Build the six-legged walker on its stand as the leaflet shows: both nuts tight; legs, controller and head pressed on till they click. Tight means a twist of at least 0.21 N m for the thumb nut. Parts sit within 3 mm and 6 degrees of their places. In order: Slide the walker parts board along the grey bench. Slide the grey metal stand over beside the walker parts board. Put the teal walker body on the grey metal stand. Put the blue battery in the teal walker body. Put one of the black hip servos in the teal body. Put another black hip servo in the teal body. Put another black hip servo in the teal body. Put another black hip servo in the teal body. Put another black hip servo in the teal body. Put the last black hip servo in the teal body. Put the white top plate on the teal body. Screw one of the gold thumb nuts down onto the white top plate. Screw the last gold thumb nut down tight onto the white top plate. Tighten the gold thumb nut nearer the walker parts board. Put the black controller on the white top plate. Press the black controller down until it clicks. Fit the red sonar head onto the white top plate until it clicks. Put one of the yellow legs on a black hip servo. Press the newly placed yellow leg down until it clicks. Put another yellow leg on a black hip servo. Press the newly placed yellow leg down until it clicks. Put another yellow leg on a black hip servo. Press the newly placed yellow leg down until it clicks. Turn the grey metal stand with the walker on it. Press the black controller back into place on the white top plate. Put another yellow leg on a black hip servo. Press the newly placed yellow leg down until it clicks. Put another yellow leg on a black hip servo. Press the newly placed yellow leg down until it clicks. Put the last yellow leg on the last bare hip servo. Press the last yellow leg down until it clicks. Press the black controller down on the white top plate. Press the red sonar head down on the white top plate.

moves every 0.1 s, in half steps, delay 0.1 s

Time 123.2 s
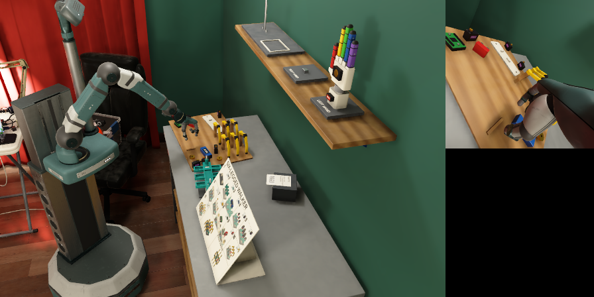C535 R465791687506599492581500558030t515515625i515577625m506544575e381678641

R582512440503522503500
R570512450504518501500
R544522467502512500500
R520528484
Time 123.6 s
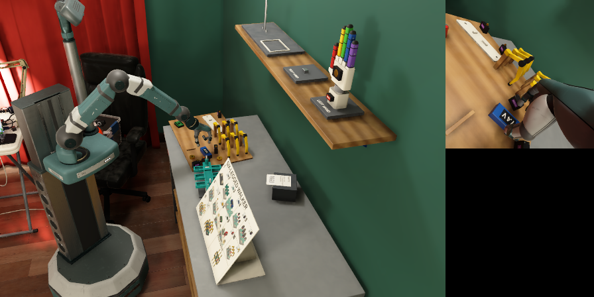C535 R481794676503600494590500545030t515515625i515577625m506544575e390685638

R508518493
R502506498500500498500
hold
R498500500
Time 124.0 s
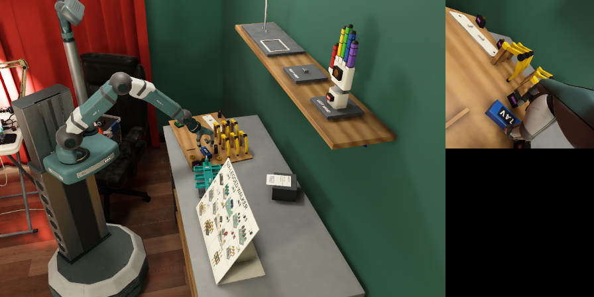C535 R482797675503600494590500544030t515515625i515577625m506544575e393688638

hold
hold
R498510500498498500500
R498522502498496500500
R498530502
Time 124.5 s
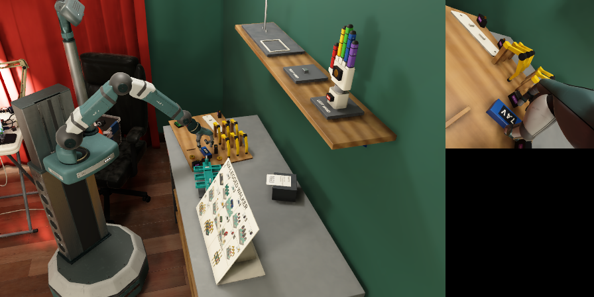C535 R482799675503600493590500545030t515515625i515577625m506544575e393688638

R500532500
R500528500
R500522500
R498512500
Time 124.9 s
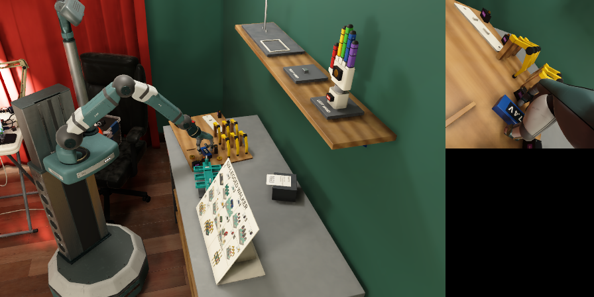C535 R482805675503600493589500545030t515515625i515577625m506544575e396692639

hold
hold
Rt500506500i500495500
hold
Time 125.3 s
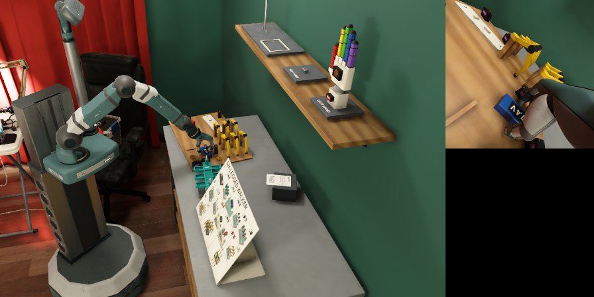C535 R482806675503600493589500545030t515516625i515577625m506544575e396693639

Rt500506500i500495500
Rt500505500i500495500
Rt500505500i500495500
Rt500505500i500495500
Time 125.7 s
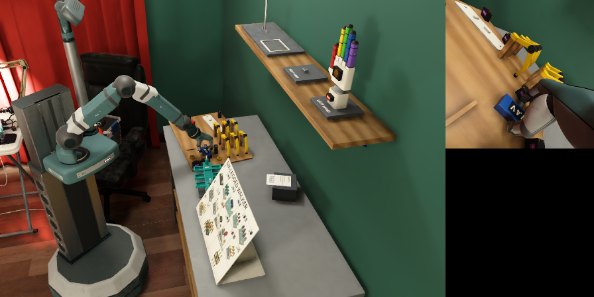C535 R482806675503600493589500545020t515523625i515571625m506544575e396693639

Rt500505500i500495500
Rt500504499i500496499
Rt500511497i501489497m500500497
Rt501518495i502482495
Rt502520494i503481494m500500497
Rt502520494i503480494m500500497
Rm500500497
Rm500500497
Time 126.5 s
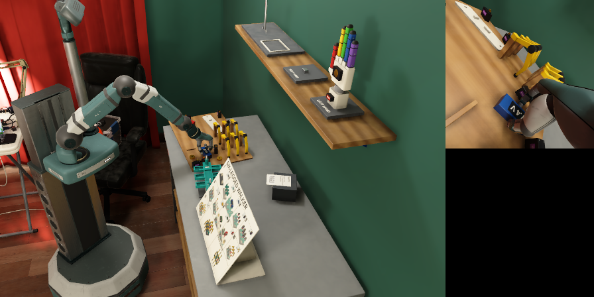C535 R482806675503600493589500545014t515527624i516568625m506544571e396693639

Rm500500497
R500496500
R500490500m500500497
R500478500
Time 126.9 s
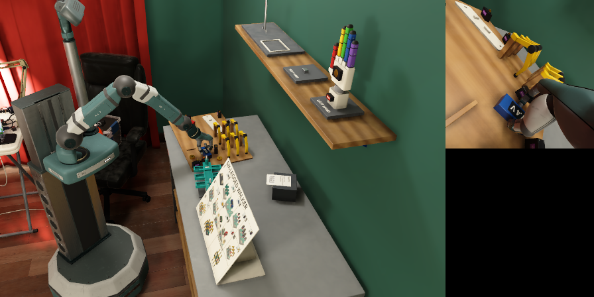C535 R482806675503600493589500545014t515527624i516568625m506544567e396693639

R500462500m500500497
R500446500
R500432500
R500418498m500501499
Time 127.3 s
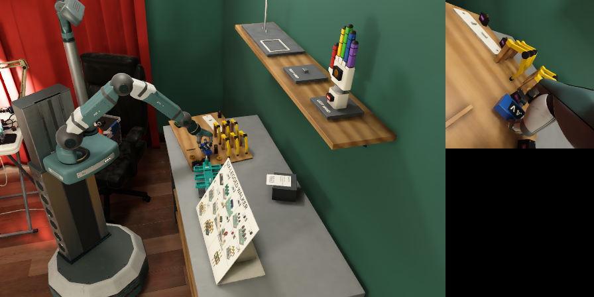C535 R482799675503600493589500545014t515527624i515568625m506544564e393689638

R500410490
R502412474500504500500
R506436444500508500500
R510464414498514500500
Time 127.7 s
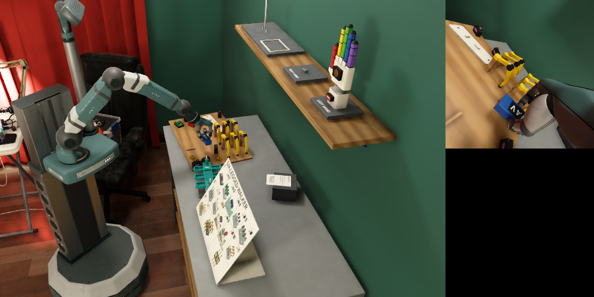C535 R482781672504600493590500544015t515527624i515568625m506545563e386680634

R512486398498516500500
R511496394498518500500
R509498391498518500500
R510498390498518500500
